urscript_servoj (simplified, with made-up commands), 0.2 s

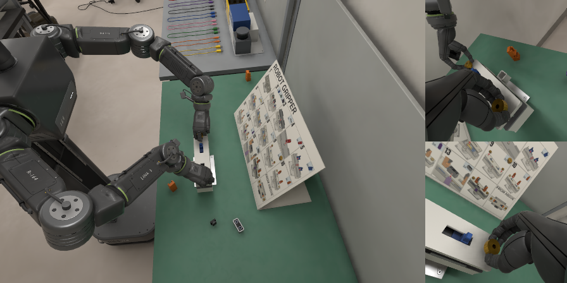R joints 90 48 -115 106 43 -59 90, 552 -220 125, -2 1 -100, 98 -21 -2, 17, tips 12 26 104, 20 56 105, 5 55 104, -8 34 48, -18 34 43. L joints 80 14 -99 60 120 -58 -68, 552 -22 125, 1 3 -100, 20 98 3, 17, tips 16 -25 104, 20 -54 106, 5 -54 105, -8 -35 48, -18 -34 43. Torso joints 799. Base. Camera 615 -592 912, -2 56 -83, 100 -7 -7
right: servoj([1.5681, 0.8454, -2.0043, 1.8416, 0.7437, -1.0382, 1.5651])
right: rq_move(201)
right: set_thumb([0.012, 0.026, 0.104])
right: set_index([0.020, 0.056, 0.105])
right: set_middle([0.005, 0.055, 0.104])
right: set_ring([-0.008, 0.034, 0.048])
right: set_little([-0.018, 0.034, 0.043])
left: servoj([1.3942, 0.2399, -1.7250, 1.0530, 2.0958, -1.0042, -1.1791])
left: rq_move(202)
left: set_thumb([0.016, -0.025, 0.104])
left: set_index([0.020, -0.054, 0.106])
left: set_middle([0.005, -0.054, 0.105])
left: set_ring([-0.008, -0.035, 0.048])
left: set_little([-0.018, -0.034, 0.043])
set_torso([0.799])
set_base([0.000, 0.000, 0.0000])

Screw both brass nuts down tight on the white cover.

right: servoj([1.5513, 0.7587, -1.9812, 1.8129, 0.7618, -1.2650, 1.8425])
right: rq_move(248)
right: set_thumb([0.016, 0.039, 0.100])
right: set_index([0.019, 0.048, 0.103])
right: set_middle([0.005, 0.048, 0.102])
right: set_ring([-0.008, 0.035, 0.047])
right: set_little([-0.018, 0.035, 0.043])
left: servoj([1.3681, 0.1147, -1.6825, 0.7913, 2.1919, -1.2696, -1.5686])
left: rq_move(249)
left: set_thumb([0.011, -0.035, 0.101])
left: set_index([0.019, -0.047, 0.104])
left: set_middle([0.005, -0.049, 0.103])
left: set_ring([-0.009, -0.036, 0.047])
left: set_little([-0.018, -0.035, 0.042])
set_base([0.000, 0.000, 0.0005])
